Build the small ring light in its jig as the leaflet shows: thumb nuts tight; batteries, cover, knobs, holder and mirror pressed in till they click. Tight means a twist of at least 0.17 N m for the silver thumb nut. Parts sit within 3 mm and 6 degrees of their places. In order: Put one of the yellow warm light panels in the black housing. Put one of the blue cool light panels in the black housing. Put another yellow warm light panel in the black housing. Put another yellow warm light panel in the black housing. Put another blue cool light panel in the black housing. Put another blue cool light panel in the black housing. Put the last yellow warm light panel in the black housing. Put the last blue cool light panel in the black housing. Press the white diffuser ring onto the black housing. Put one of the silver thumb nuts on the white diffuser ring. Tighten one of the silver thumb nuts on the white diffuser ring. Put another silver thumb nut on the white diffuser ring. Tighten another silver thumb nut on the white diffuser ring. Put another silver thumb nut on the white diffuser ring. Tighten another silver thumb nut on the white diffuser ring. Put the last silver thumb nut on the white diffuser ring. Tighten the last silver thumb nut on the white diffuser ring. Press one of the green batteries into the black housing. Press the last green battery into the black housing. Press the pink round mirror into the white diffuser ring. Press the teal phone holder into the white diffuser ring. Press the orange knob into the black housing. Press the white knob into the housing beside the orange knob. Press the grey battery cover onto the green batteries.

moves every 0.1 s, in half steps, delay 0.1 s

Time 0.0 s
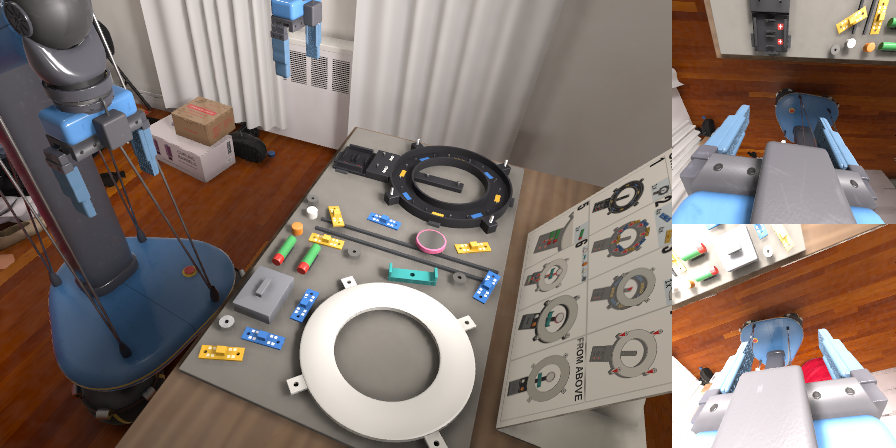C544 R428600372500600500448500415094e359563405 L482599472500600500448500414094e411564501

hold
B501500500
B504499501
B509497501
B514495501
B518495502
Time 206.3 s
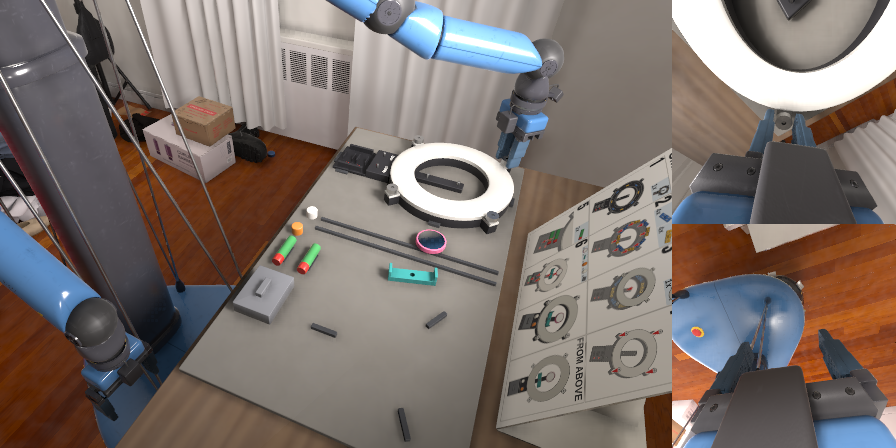C544 R406713356500600500453500412094e355598381 L598647462500600500458500591032e522565460

L500498500500392500500
L500498500500392500500
L500498500500394500500
L500498500500394500500
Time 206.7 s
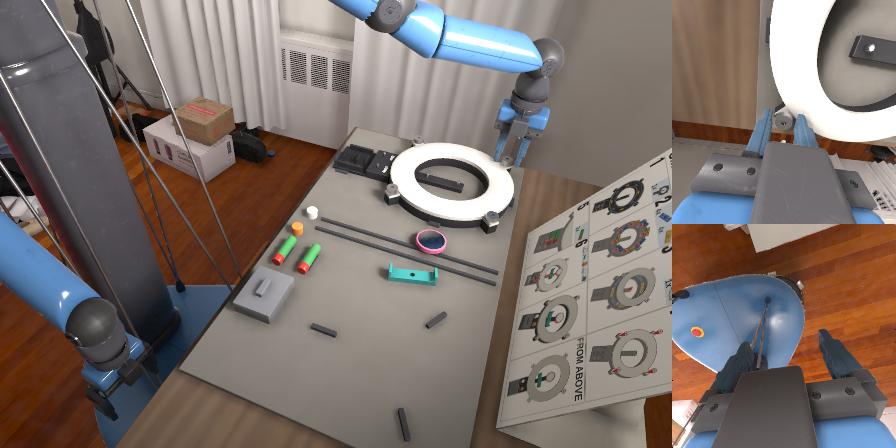C544 R406713356500600500453500412094e355598381 L598647462500600500405500532033e522564460

L500500500500392500500
L500500500500392500500
L500498500500392500500
L500498500500392500500
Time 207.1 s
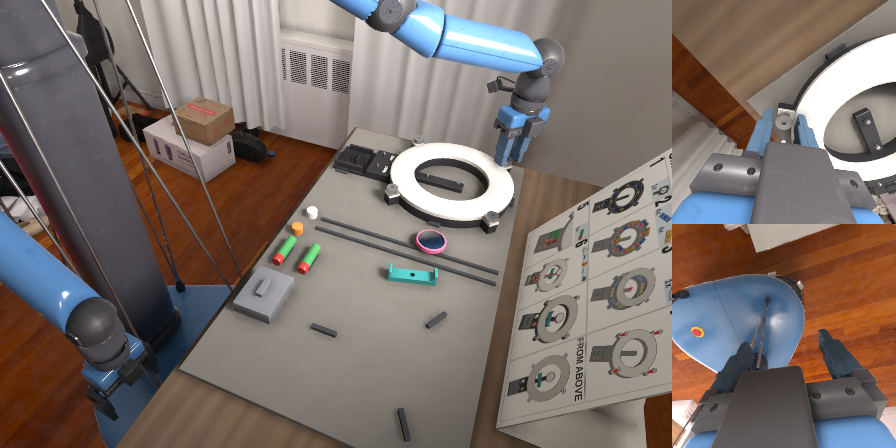C544 R406713356500600500453500412094e355598381 L598647462500600500408500462033e522564460

L500500500500394500500
L500500500500394500500
L500500500500392500500
L497500500500392500500
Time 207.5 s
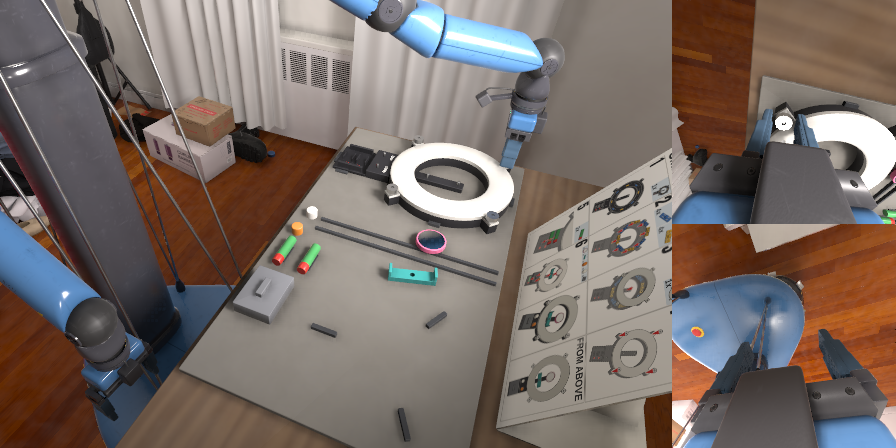C544 R406713356500600500453500412094e355598381 L598647462500600500475500403033e522564460

L500498500500392500500
L500500500500392500500
L500500500500392500500
L499500499500394500500
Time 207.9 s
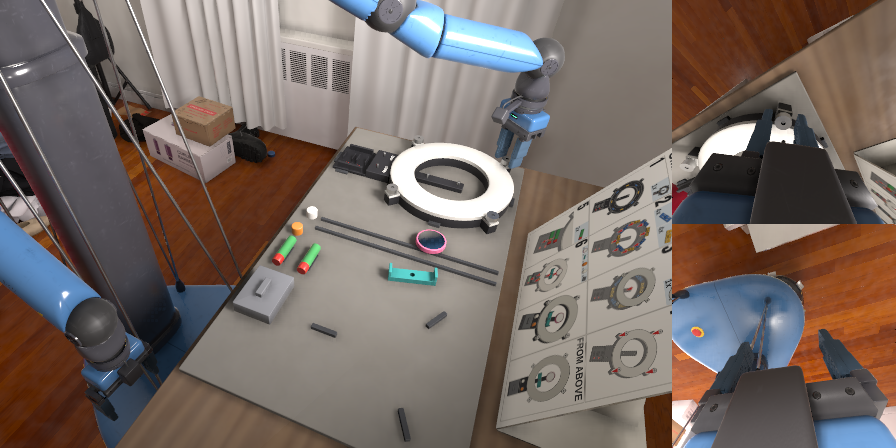C544 R406713356500600500453500412094e355598381 L598647462500600500554500416033e522564460

L500498500500394500500
L500498500500392500500
L500498500500392500500
L497500500500392500500
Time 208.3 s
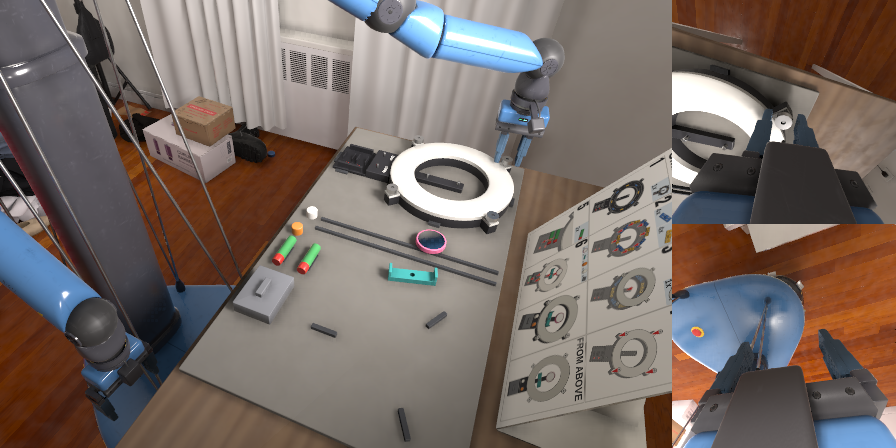C544 R406713356500600500453500412094e355598381 L598647462500600500598500482033e522564460

L497500500500392500500
L499500501500392500500
L500498500500392500467
L500500500500392500500
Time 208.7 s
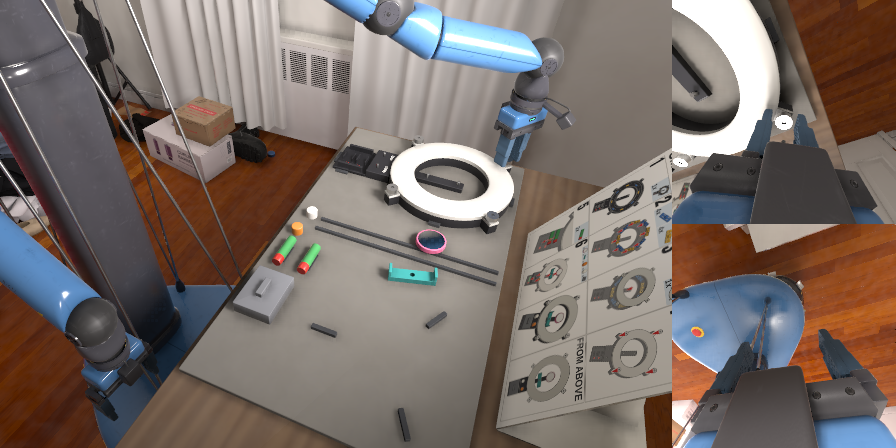C544 R406713356500600500453500412094e355598381 L598647462500600500580500560033e521565460

L500500500500400500500
L500498500500438500500
hold
hold
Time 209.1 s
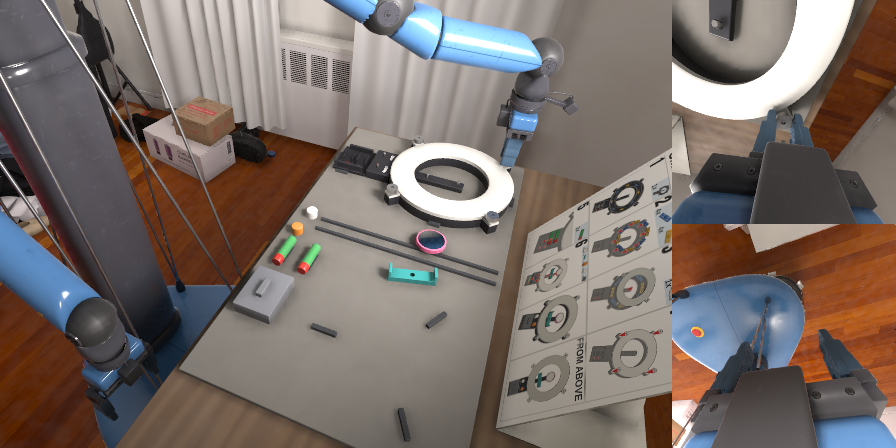C544 R406713356500600500453500412094e355598381 L598647462500600499525500597023e521565460

hold
hold
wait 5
L500498500500544500500
L500498500500590500500
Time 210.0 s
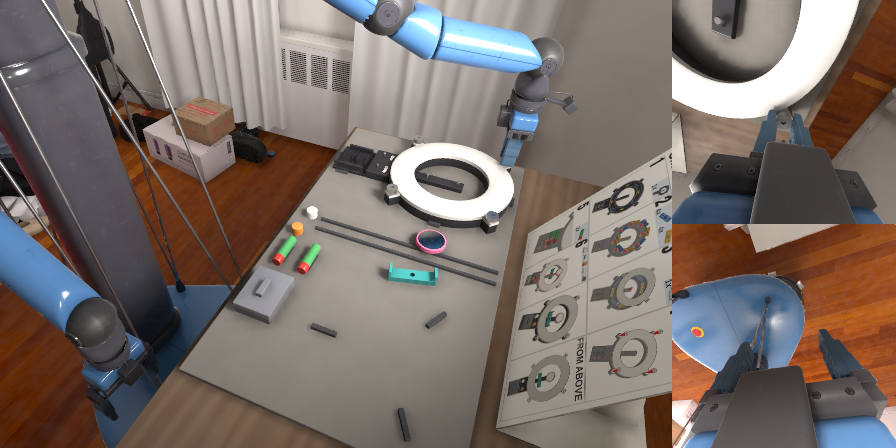C544 R406713356500600500453500412094e355598381 L598647462500600499524500597022e521565460

L500498500500606500500
L500498500500608500500
L500498500500608500500
L500498500500608500500
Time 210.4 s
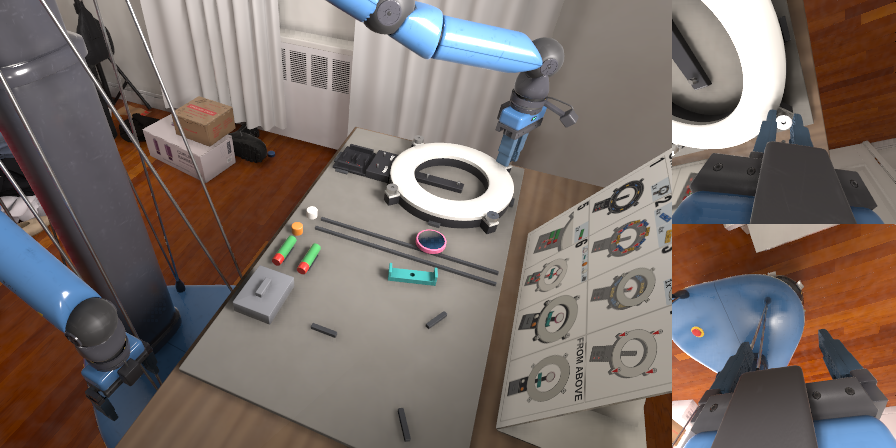C544 R406713356500600500453500412094e355598381 L598647462500600500584500555022e521565460

L499498499500608500500
L499498499500608500500
L497498500500608500500
L499496501500608500500
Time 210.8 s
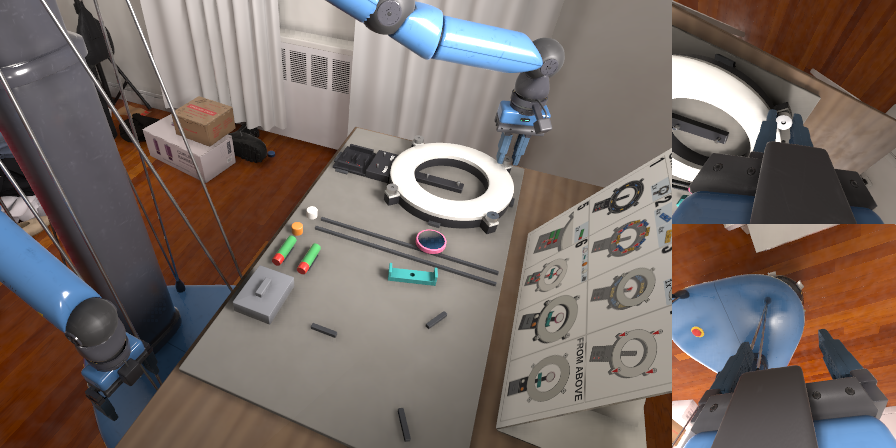C544 R406713356500600500453500412094e355598381 L598647462500600500597500476022e521565460

L500498500500608500500
L499498499500606500500
L500498500499606499500
L500498500500608500500
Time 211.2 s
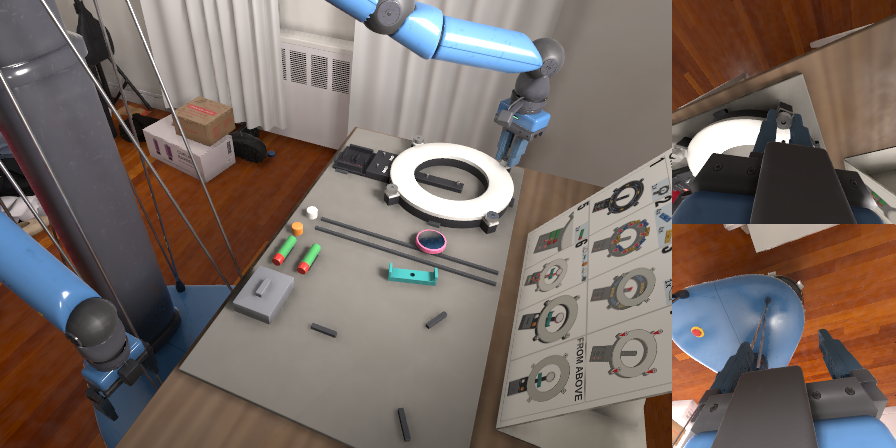C544 R406713356500600500453500412094e355598381 L598647462500600500549501413022e521565460

L500498500500608500500
L500498500500608500500
L500498500500608500500
L500498500500608500500
